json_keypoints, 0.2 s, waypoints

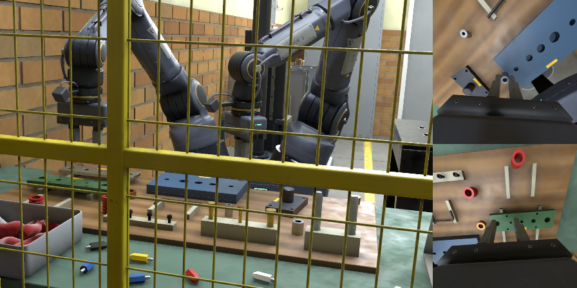R 534 -262 104, 0 0 -100, 1 -100 0, 38. L 404 55 84, 0 0 -100, -74 -67 0, 17. Base. Camera 1566 296 376, -95 -25 -20, -26 96 4
{"right": {"points": [534.1, -261.9, 224.1, 534.0, -232.9, 104.2, 534.4, -290.8, 104.1]}, "left": {"points": [404.0, 54.5, 204.4, 390.1, 42.1, 84.4, 417.8, 67.0, 84.5]}, "base": [0.0, 0.0, 0.000]}

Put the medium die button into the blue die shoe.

{"right": {"points": [534.1, -261.8, 224.1, 534.0, -232.7, 104.2, 534.4, -290.6, 104.1]}, "left": {"points": [401.6, 33.1, 211.0, 395.2, 25.5, 91.0, 407.8, 41.1, 91.0]}, "base": [0.1, 0.0, 0.000]}
